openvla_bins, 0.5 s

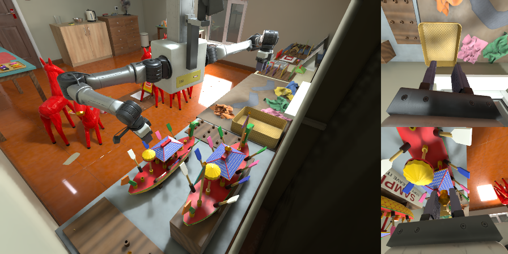R -199 50 816, 19 60 78, -72 -45 52, 23. L 434 -364 1114, -4 78 62, 72 -41 56, 34. Base. Camera 1552, 4 -79 -62

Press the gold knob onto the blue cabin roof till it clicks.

145 122 134 126 153 147 3 128 128 128 128 128 128 93 128 128 128
